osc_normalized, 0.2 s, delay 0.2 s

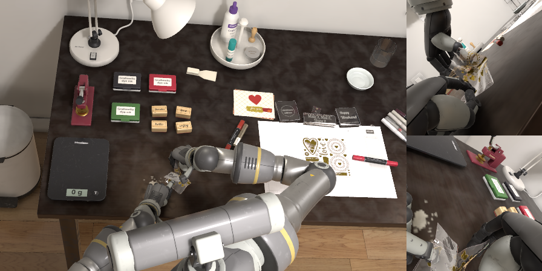R 538 -341 792, -2 -3 -100, 99 -13 -1, 28, tips 12 16 105, 17 57 105, 3 57 105, -11 57 102, -23 59 92. L 515 -258 745, 18 -39 -90, -38 82 -43, 0, tips 27 -65 79, 24 -92 102, 5 -33 54, -8 -32 50, -18 -32 46. Camera -20 426 2360, 31 -48 -82, -72 -68 12

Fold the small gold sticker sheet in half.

[-0.005, 0.016, 0.006, -0.025, -0.036, 0.200, 0.40, 0.002, 0.009, 0.000, 0.000, 0.000, 0.000, 0.000, 0.000, 0.000, 0.000, 0.000, 0.000, 0.000, 0.000, 0.000, 0.000, 0.000, 0.000, 0.000, 0.000, 0.000, 1.00, 0.000, 0.000, 0.000, -0.008, -0.003, 0.000, 0.000, 0.000, 0.000, 0.000, 0.000, 0.000, 0.000, 0.000, 0.000]
